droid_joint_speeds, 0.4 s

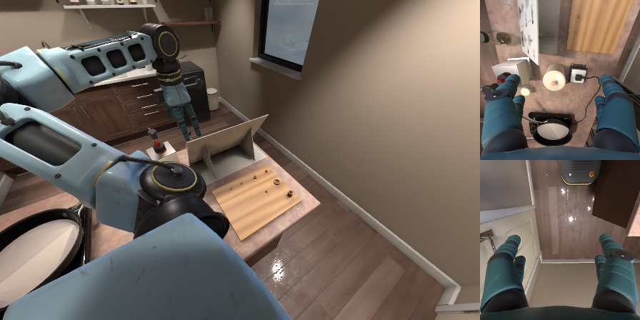R joints -31 147 33 94 -44 77 120, 485 -240 1285, 0 0 -100, 0 100 0, 112, tips 19 -66 131, 19 66 131, -19 66 131, -19 -66 131. L joints 62 141 -56 114 116 -95 75, 179 552 1290, 0 0 -100, 9 -100 0, 112, tips 19 67 131, 19 -66 131, -19 -66 131, -19 66 131. Torso joints 877. Base. Head 58 45. Camera 95 70 1580, 38 60 -71, 85 -53 0

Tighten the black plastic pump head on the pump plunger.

done
